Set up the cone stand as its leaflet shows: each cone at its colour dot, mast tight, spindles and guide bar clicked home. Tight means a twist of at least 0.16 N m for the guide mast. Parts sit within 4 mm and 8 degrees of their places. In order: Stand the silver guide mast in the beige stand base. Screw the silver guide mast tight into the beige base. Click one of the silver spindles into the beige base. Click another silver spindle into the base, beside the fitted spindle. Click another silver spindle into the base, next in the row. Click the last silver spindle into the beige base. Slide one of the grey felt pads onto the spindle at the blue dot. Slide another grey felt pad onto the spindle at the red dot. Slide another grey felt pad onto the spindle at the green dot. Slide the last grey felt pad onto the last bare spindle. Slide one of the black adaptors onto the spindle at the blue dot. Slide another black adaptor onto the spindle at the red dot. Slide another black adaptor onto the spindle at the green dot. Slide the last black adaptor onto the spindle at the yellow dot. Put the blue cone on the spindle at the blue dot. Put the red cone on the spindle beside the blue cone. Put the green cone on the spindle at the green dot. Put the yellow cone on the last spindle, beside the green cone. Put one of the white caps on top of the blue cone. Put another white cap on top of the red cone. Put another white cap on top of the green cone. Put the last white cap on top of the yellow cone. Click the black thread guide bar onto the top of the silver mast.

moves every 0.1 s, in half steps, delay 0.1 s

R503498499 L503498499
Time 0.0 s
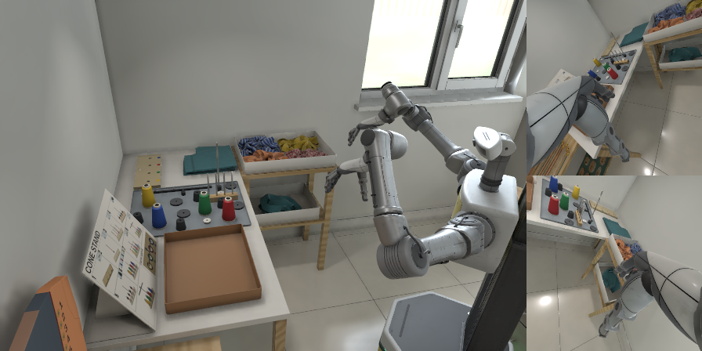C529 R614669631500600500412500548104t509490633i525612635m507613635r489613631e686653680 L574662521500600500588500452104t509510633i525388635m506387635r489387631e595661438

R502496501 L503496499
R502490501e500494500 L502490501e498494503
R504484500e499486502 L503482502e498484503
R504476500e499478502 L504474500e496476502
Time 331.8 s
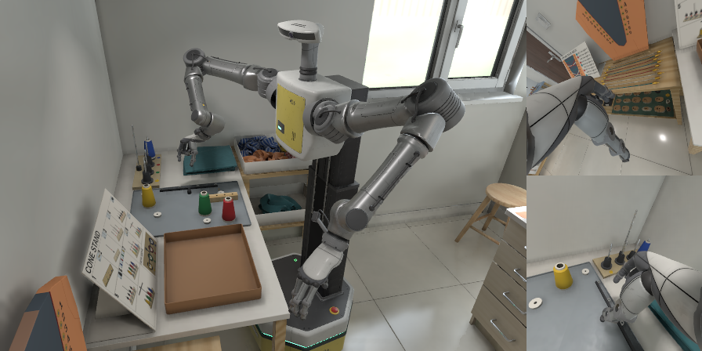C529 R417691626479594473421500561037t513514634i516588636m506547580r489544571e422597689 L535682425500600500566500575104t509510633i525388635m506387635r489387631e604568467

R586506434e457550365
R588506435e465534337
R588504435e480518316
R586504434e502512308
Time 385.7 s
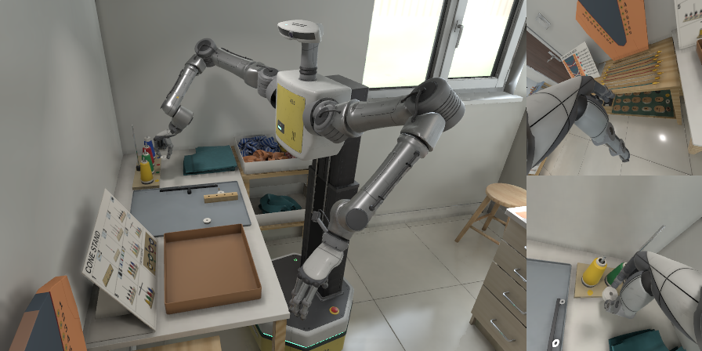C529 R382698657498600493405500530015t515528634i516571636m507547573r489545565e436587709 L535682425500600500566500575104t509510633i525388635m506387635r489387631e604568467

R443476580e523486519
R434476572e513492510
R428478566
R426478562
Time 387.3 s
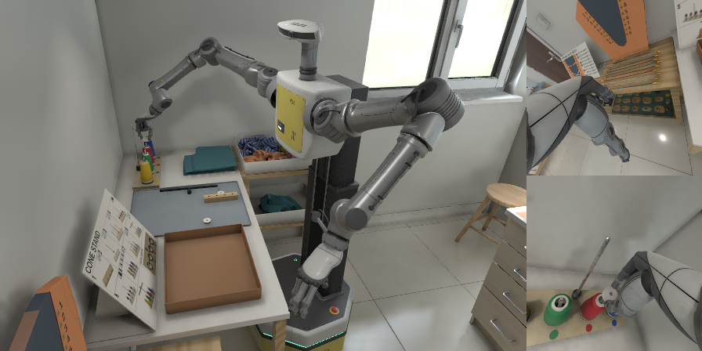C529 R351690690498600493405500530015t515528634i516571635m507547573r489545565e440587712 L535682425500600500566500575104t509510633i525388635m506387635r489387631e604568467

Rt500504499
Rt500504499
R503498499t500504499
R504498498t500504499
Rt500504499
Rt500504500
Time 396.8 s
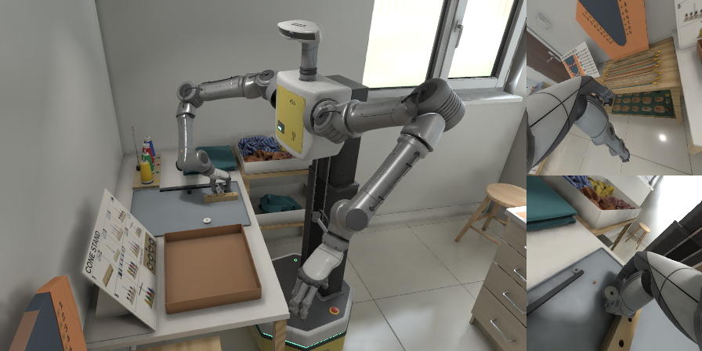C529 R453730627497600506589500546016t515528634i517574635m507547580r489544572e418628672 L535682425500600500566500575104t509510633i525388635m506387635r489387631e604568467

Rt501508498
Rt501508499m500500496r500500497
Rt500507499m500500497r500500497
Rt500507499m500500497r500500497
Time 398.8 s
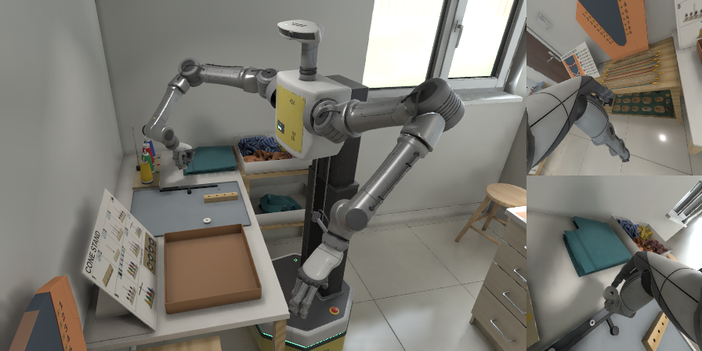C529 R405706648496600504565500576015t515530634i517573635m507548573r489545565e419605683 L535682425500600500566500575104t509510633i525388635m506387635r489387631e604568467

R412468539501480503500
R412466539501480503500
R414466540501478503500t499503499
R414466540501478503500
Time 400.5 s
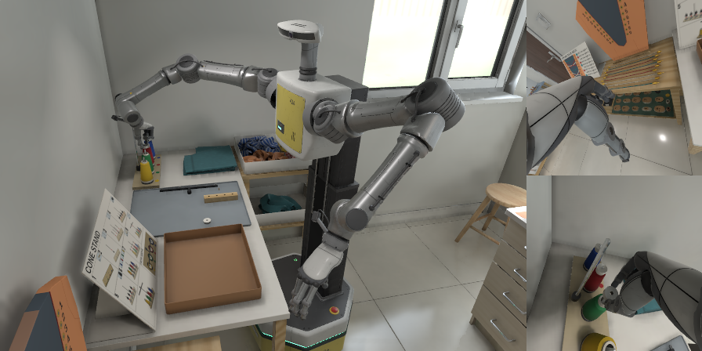C529 R356691669493600502530500595014t515530634i517573635m507548573r489545566e418600679 L535682425500600500566500575104t509510633i525388635m506387635r489387631e605568468

Rt499505499
R502500501t499505499
R504508498t499505499
R505518496t499505499
R504520498t499505499
R502516501t499505499
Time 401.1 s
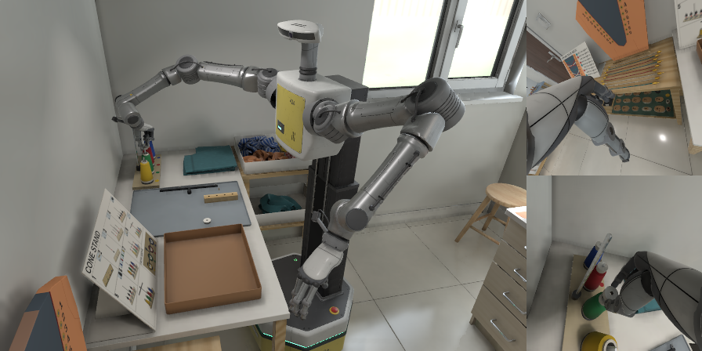C529 R356692668493600502530500595014t515530634i517573635m507548573r489545566e417601678 L535682425500600500566500575104t509510633i525388635m506387635r489387631e605568468

R502520501t499505499
R502524501t499505499
R502514501t499505499
R502502501t499505499
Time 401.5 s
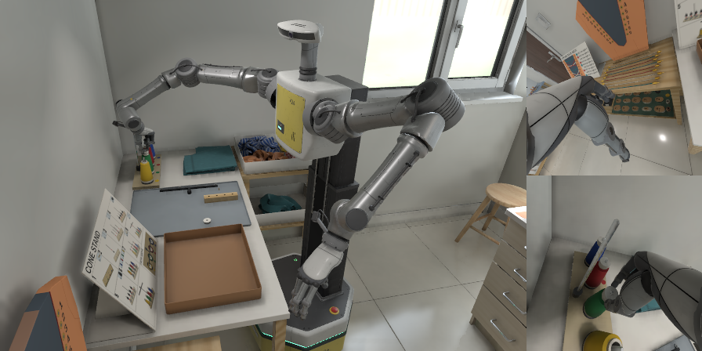C529 R356698668493600502530500595014t515530634i517573635m507548573r489545566e417604677 L535682425500600500566500575104t509510633i525388635m506387635r489387631e605568468

Rt499505499
Rt499504499
Rt499504499
Rt499504499
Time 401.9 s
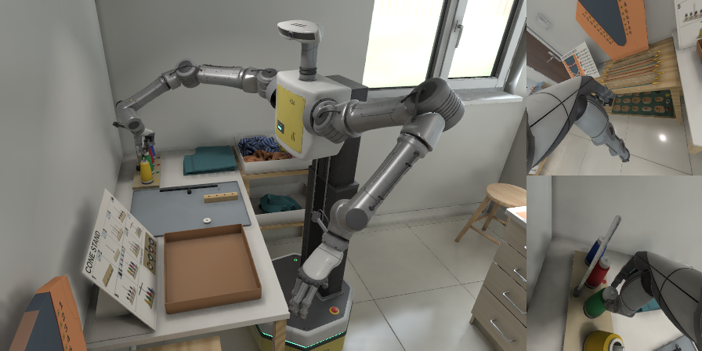C529 R356698668493600502530500595014t515530634i517573635m507548573r489545566e417604677 L535682425500600500566500575104t509510633i525388635m506387635r489387631e605568468

Rt500502500i500498500
R503498502t500501500i500501500
R504498500t500499500
R504496500i500501500
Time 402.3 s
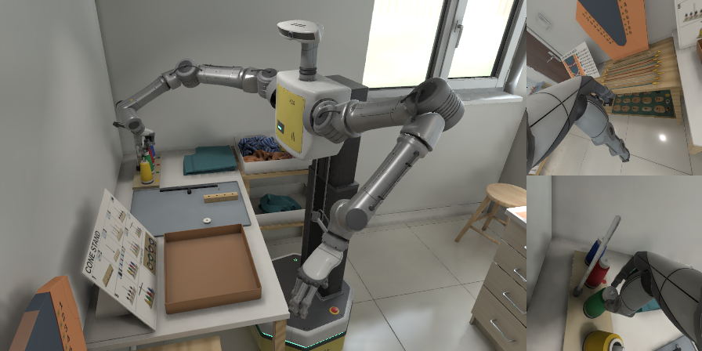C529 R356698668493600502530500595015t515529634i517573636m507548573r489545566e417604677 L535682425500600500566500575104t509510633i525388635m506387635r489387631e605568468

R512488496500498500500t500499500
R527476491500494500500t500498500i500501500
R549478479500490500500t499494500i500505500m500500502r500499502
R574496464501484498500t499493500i500506500r500499504
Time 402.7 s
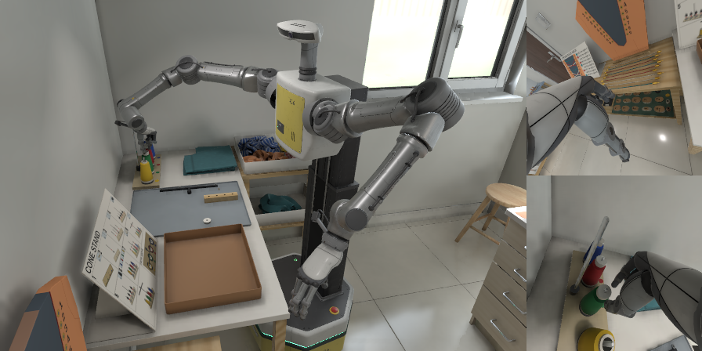C529 R360695666493600502527500596017t515528634i517575636m507548573r489545566e418601679 L534682425500600500566500575104t509510633i525388635m506387635r489387631e605568468

R582510448501480498500m500500502r500499504
R579514434498480499500i499502500m500499505r500500503
R574514426498480499500r500500502
R572516422499480497500e487500464
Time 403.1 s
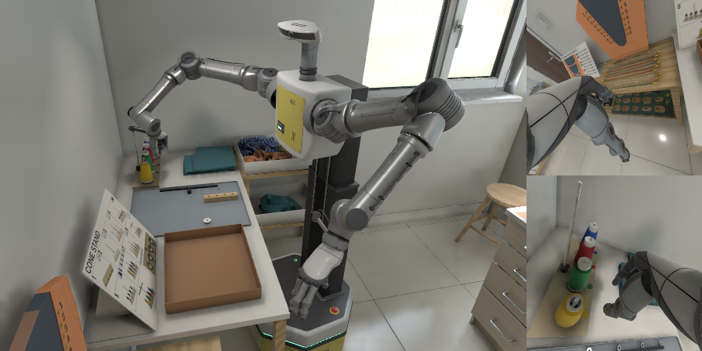C529 R377697653492600501513500599026t514522634i516580636m507547578r489544570e419597682 L535682425500600500566500575104t509510633i525388635m506387635r489387631e605568467

R570516421499482497500e483506452
R568514422501482498500e483508447
R568514422501480498500
R569514423498480499500
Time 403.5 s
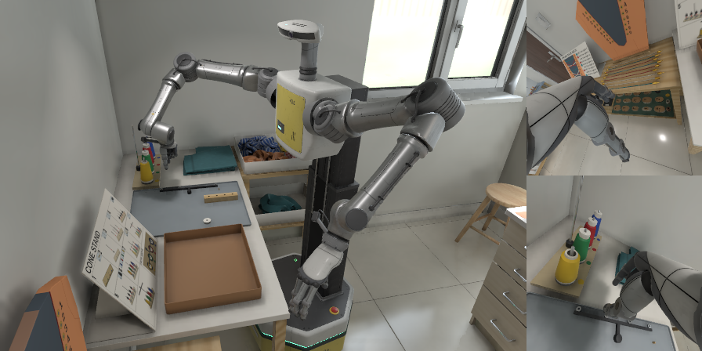C529 R392701636493600500498499600026t514521634i516580636m507546580r489544571e416597673 L535682425500600500566500575104t509510633i525388635m506387635r489387631e604568467

R569514423498480499500
R569516423499480497500
R568516422499480497500
R568514422500482500500
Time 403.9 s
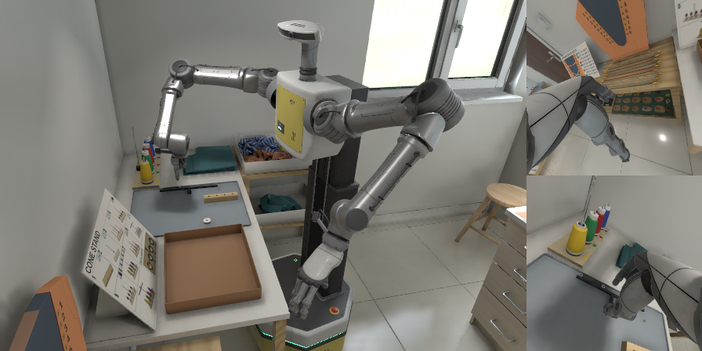C529 R408704618493600499482500598026t514521634i516580636m507546580r489544571e413601659 L535682425500600500566500575104t509510633i525388635m506387635r489387631e605568468

R569514423500482500500
R569514423498480499500
R568514425498480499500e508520408
R568514425498480499500e513524407
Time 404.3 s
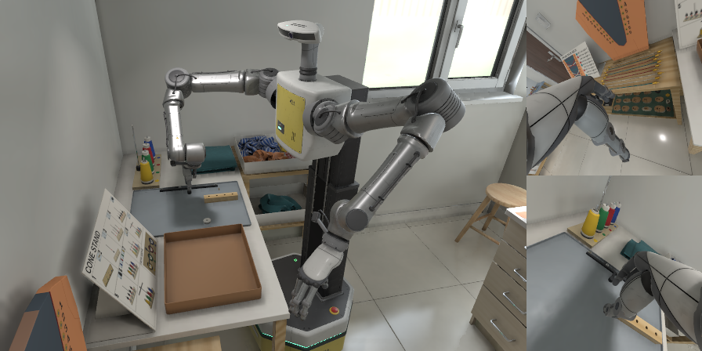C529 R423707600493600498468500595026t514521634i516580636m507546580r489544571e413607641 L535682425500600500566500575104t509510633i525388635m506387635r489387631e605568468

R568514422500480500500e518526407
R568514422500480500500
R565514425498480499500
R561514432498482499500
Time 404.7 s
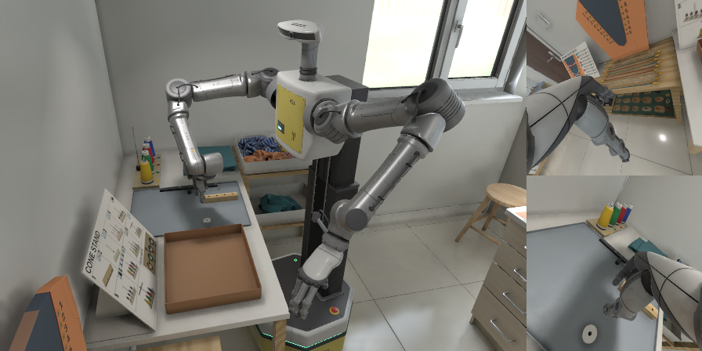C529 R438711582494600498454499589026t514521634i516580636m507546580r489544571e417612620 L535682425500600500566500575104t509510633i525388635m506387635r489387631e605568468

R547518447498486499500
R529526469498492499500
R513524487
hold
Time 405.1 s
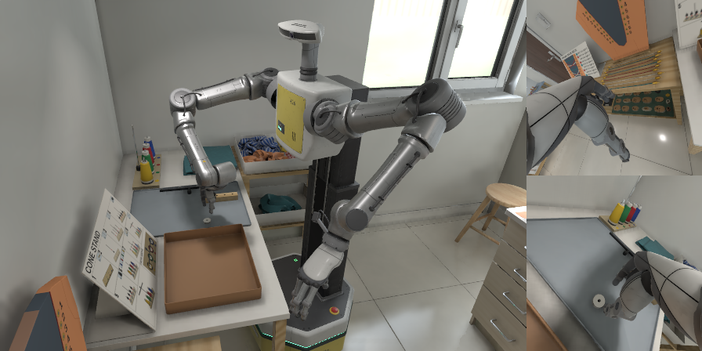C529 R446716572495600497446500584026t514521634i516580636m507546580r489544571e422618606 L535682425500600500566500575104t509510633i525388635m506387635r489387631e605568468

hold
R501498503499498502500
hold
hold
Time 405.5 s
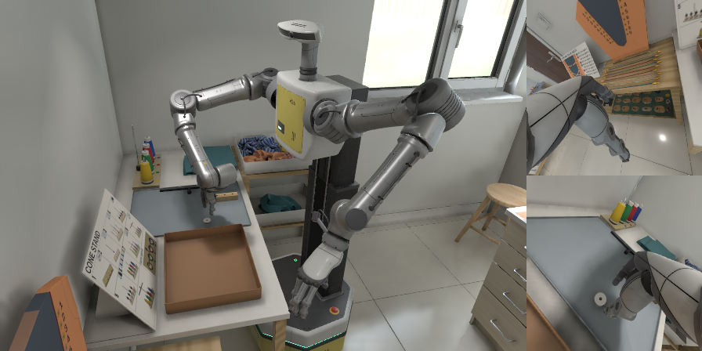C529 R446717571494600496445500584026t514521634i516580636m507546580r489544571e423619606 L535682425500600500566500575104t509510633i525388635m506387635r489387631e605568468

R497518505
R494540506
R495546504
R496544502
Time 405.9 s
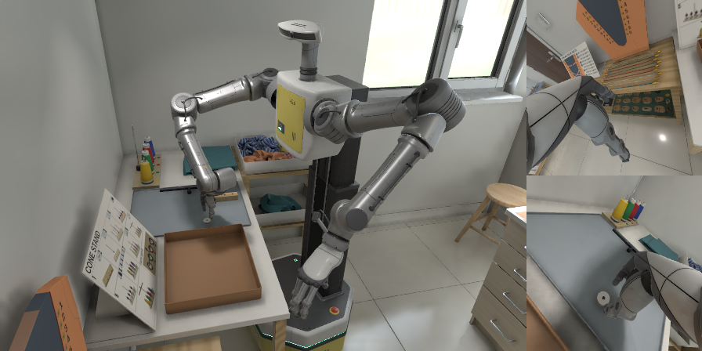C529 R446722572494600497446500584026t514521634i516580636m507546580r489544571e424622606 L535682425500600500566500575104t509510633i525388635m506387635r489387631e605568468

R496538502
R499530502
R500514500
hold
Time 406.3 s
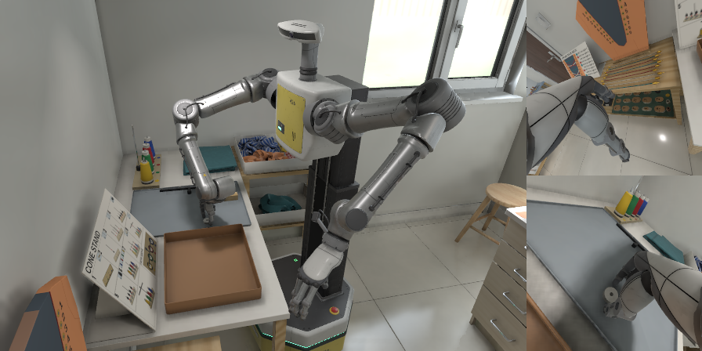C529 R445730572494600497445500584026t514521634i516580636m507546580r489544571e425628605 L535682425500600500566500575104t509510633i525388635m506387635r489387631e605568468

hold
Rt500502500i500497500
Rt501506500i500494500
hold
Rt501505500i500494500
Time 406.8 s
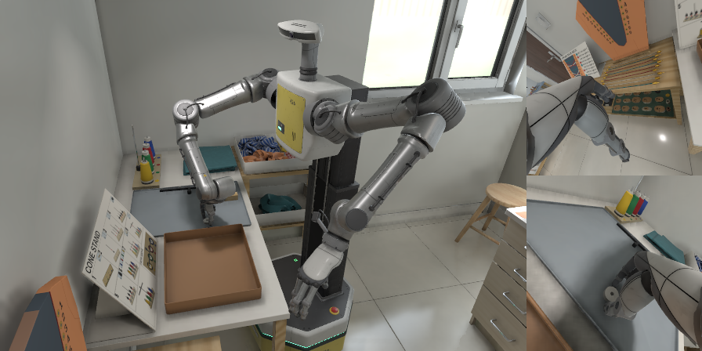C529 R445730572494600496445500584021t514525634i516577636m507546580r489544571e425628605 L535682425500600500566500575104t509510633i525388635m506387635r489387631e605568468

R501500503t500501500i500497500
Rt501505499i501493499m500501499r500500499
Rt501509498i501489498m500500497r500500497
Rt501509498m500500496
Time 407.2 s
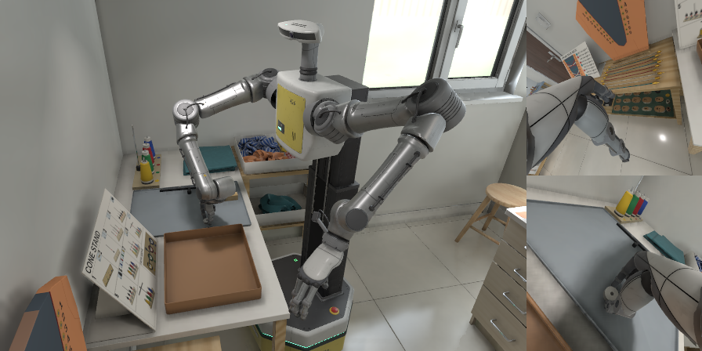C529 R445730572494600496445500584015t515529634i517572636m507547579r489544570e425628605 L535682425500600500566500575104t509510633i525388635m506387635r489387631e605568468

Rt501508498r500500497
Rt501508498m500500497r500500497
Rt500507499i501493498m500500497r500500497
R501496503t500505499i501495498m500500497r500500497
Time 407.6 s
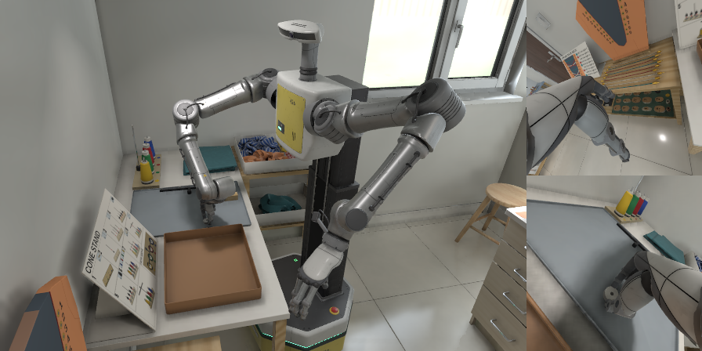C529 R445730572494600496445500584014t515529634i516571636m507547575r489544567e425628605 L535682425500600500566500575104t509510633i525388635m506387635r489387631e605568468

R501476503m500500497r500501497
R496456507t500505499i500496499m500501498
R474450526t500505499r500501500
R448454550500502500500t500504499m500501501
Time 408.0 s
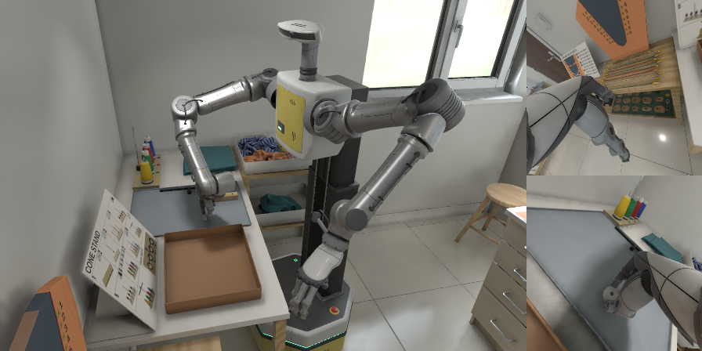C529 R444726572494600496445500584014t515529634i517571635m507547571r489545563e424625606 L535682425500600500566500575104t509510633i525388635m506387635r489387631e605568468

R433460562
R430462567t500504499m500500502r500500501
R428462566t500504499
R428460566
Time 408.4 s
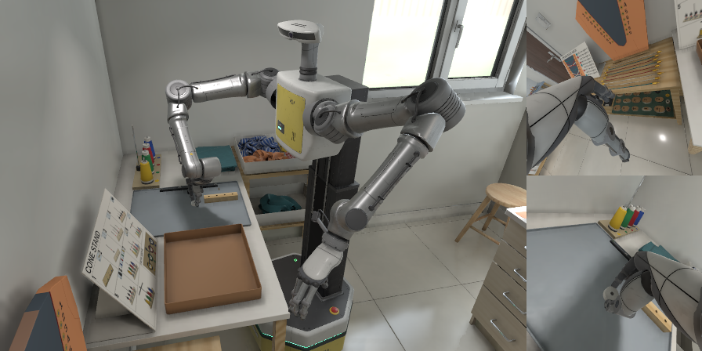C529 R431716584494600496446500584015t515529634i516572635m507548572r489545564e417613620 L534682425500600500566500575104t509510633i525388635m506387635r489387631e605568468

R428460566
R428462566
R430462567
R430460567
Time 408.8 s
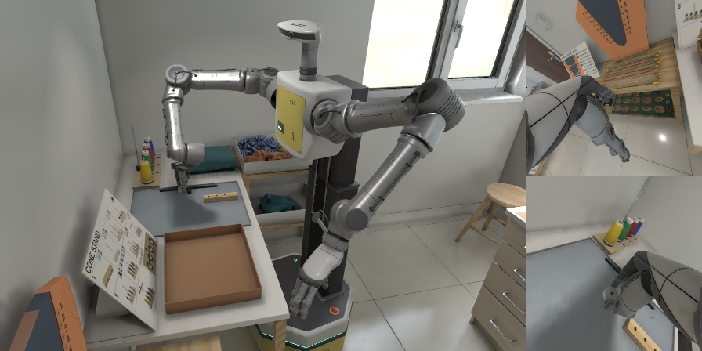C529 R413707600494600496446500584015t515529634i516572635m507548573r489545565e413602639 L535682425500600500566500575104t509510633i525388635m506387635r489387631e605568468

R427462568
R428462566
R428460566
R428462566
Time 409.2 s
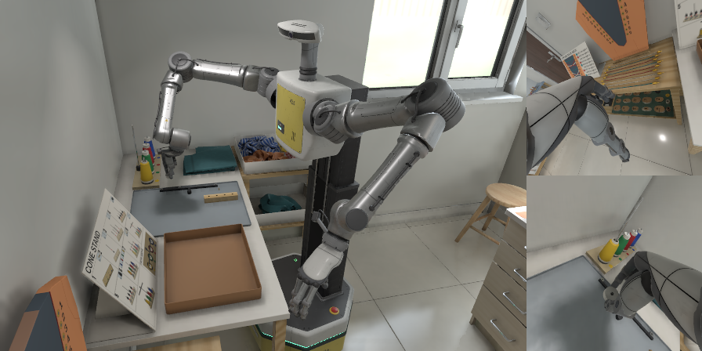C529 R396699614494600496446500584015t515529634i516572635m507548573r489545565e414593656 L535682425500600500566500575104t509510633i525388635m506387635r489387631e605568468

R428462566
R430460567
R430460567e519472549
R430462567
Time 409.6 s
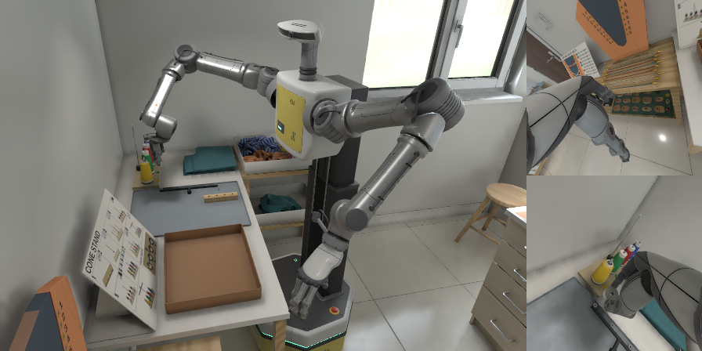C529 R380690629495600496446500584015t515529634i516572635m507548573r489545565e417587671 L535682425500600500566500575104t509510633i525388635m506387635r489387631e605568467

R428462566
R430466567t500504499
R438490558t500504499
R450518546t500504499
